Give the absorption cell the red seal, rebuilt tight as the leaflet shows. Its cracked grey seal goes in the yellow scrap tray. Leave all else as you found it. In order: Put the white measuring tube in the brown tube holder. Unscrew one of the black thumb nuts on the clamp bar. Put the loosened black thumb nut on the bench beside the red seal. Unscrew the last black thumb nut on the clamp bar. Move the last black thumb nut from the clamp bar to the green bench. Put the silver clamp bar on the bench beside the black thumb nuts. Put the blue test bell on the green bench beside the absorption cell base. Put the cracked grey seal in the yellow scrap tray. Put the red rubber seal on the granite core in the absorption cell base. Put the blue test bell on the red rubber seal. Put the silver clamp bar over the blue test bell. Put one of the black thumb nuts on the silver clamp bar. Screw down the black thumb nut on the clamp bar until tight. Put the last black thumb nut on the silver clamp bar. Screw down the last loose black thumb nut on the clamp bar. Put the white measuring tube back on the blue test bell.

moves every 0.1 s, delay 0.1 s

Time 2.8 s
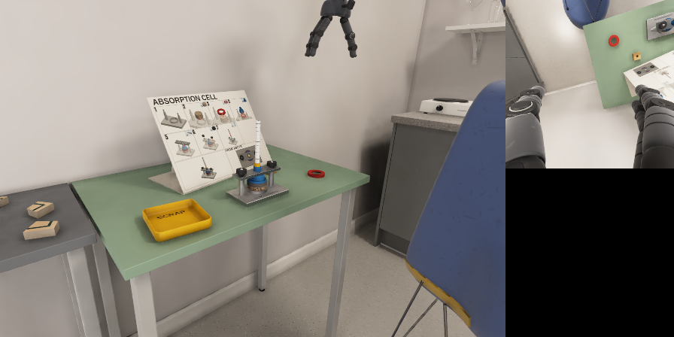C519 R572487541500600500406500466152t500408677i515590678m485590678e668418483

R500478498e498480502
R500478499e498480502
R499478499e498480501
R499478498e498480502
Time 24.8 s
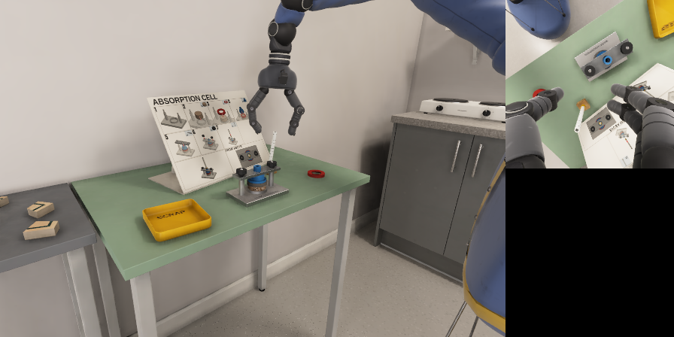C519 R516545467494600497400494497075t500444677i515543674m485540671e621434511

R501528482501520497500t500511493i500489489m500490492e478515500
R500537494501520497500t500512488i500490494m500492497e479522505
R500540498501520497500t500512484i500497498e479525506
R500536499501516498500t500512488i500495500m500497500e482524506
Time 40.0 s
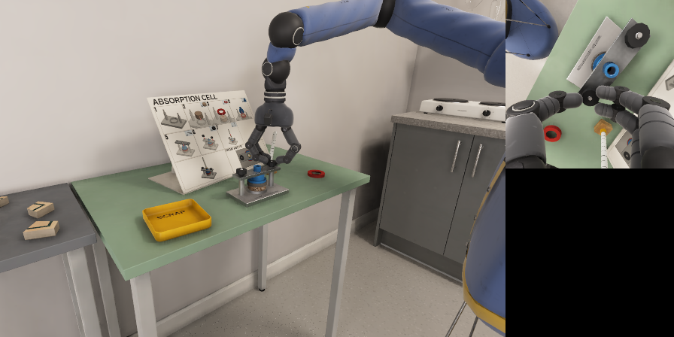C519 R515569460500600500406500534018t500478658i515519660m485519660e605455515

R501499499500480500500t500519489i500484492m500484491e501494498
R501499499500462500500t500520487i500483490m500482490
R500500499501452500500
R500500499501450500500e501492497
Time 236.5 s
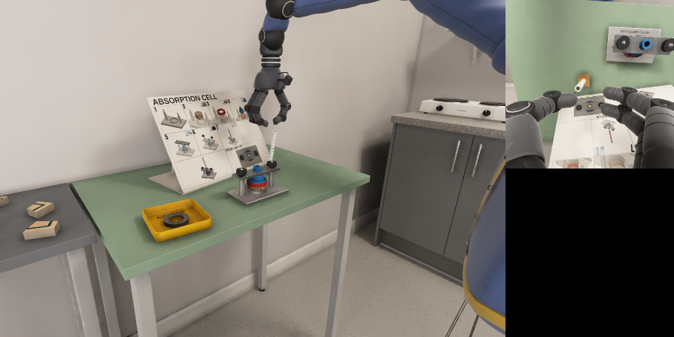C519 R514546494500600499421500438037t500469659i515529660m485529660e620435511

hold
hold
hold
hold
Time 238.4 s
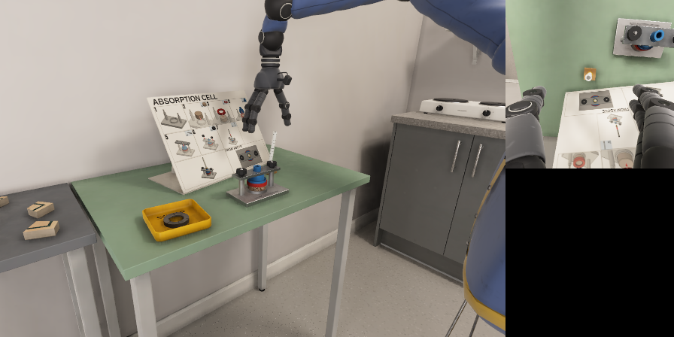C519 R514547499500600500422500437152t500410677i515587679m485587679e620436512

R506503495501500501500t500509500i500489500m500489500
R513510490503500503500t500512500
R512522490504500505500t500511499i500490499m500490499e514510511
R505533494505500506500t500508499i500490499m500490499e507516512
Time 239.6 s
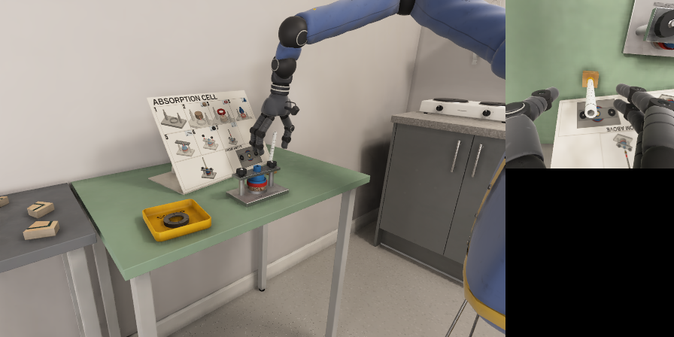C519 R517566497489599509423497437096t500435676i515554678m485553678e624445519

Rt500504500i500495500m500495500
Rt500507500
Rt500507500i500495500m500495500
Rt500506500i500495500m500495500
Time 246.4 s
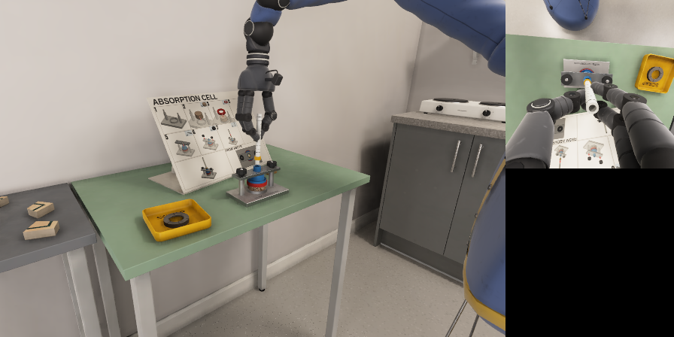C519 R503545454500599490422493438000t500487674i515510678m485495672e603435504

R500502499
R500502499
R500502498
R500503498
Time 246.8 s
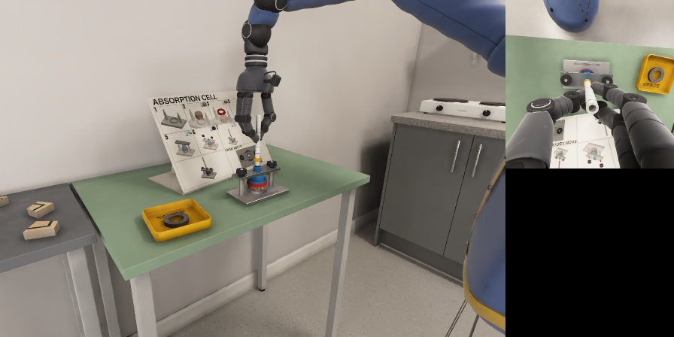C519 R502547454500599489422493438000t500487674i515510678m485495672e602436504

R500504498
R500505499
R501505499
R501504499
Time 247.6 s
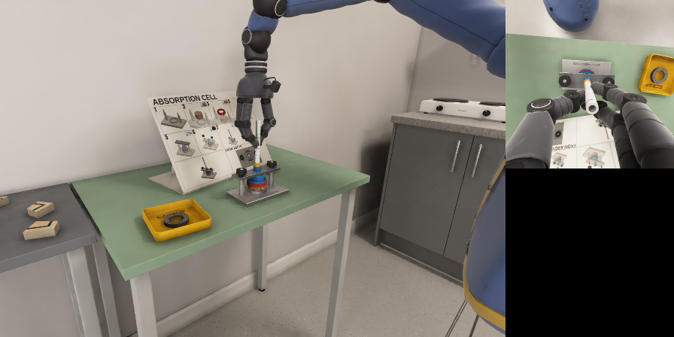C519 R502550454500599489422493438000t500487674i515510678m485495672e601439505

R500499499
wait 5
Rt500516493i500477489m500492496
Rt500503499i500496498m500499499
Rt500499500i500501500m500501500
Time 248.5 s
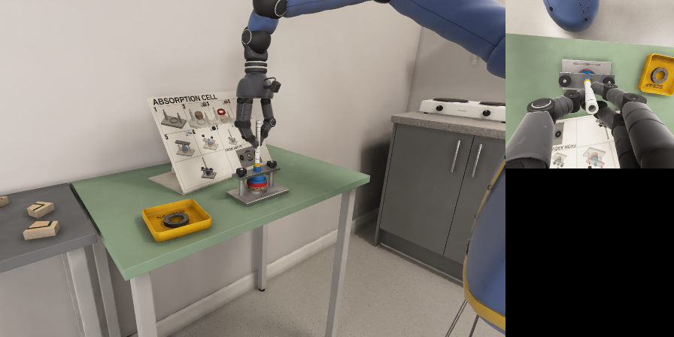C519 R502550454500599489422493438000t500487674i515510678m485495672e601439505

Rt500498500i500502500m500502500
Rt500497500i500502500m500503500
Rt500493500i500507499m500510501
Rt500484501i500518499m500525504
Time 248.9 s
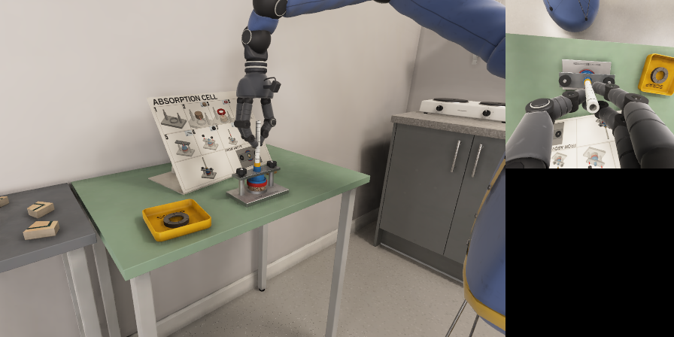C519 R502550454500599489422493438000t500484675i515513679m485498672e601439505

Rt500487501i500516499m500526505
Rt500493501i500510500m500520504
Rm500511502
R500499498t500500501
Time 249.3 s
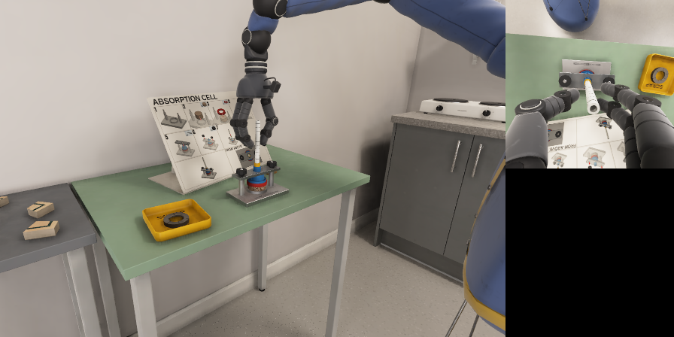C519 R502550454500599489422493438033t500470676i515529678m485523677e601439505

Ri500499500m500503501
R500496498
R500488499
R500477499
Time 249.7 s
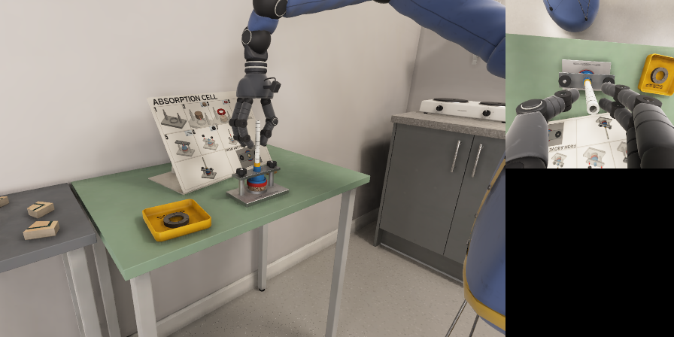C519 R502550454500599489422493438035t500470677i515529678m485528678e601439505

R500463499
R501453497t500494500i500506500m500507500e509476488
R504449494t500485500i500515500m500515500e510472485
R510454486t500478500i500522500m500522500e513470484
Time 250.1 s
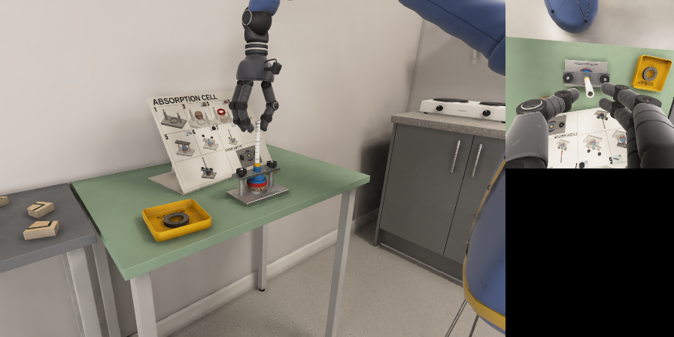C519 R502536454500599489422493438037t500469677i515529678m485529678e605432502

R520465474t500478500i500522500m500522500e517468483
R527475466e518475488
R527483466
R520488474
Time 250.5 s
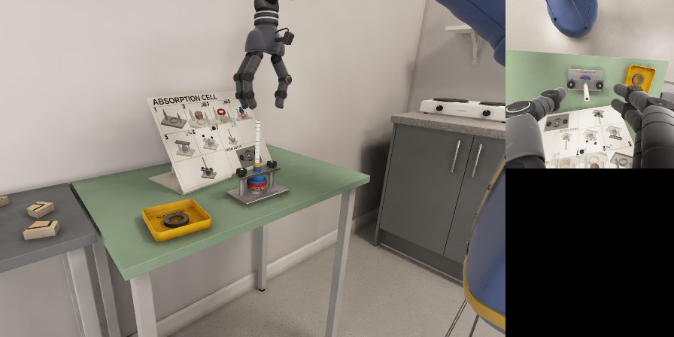C519 R510521445500599489422493438085t500445677i515553678m485553679e612419495

R510494486
hold
hold
R500499499
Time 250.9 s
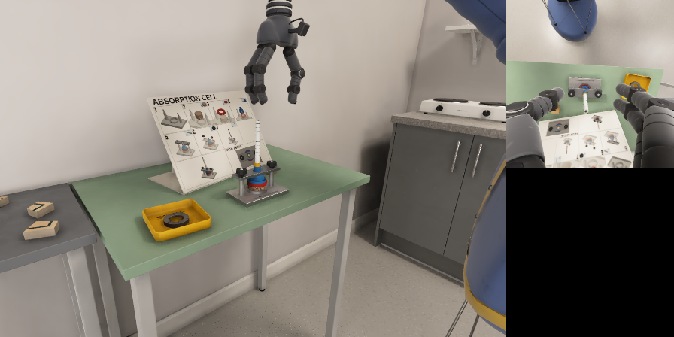C519 R515518438500599489422493438090t500443677i515555678m485555678e614417495

hold
hold
hold
hold
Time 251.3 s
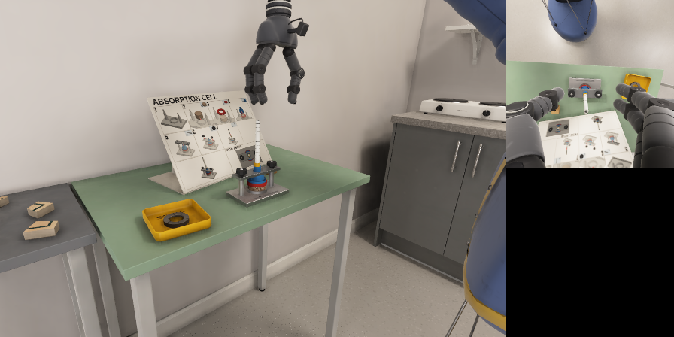C519 R515518438500599489422493438090t500443677i515555678m485555678e614418495

hold
hold
hold
hold
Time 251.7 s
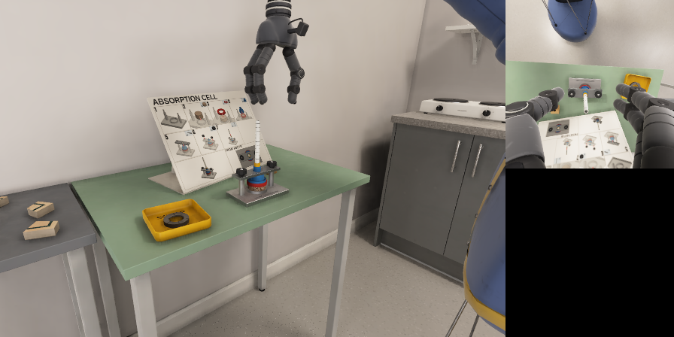C519 R515518438500599489422493438090t500443677i515555678m485555678e614418495

done
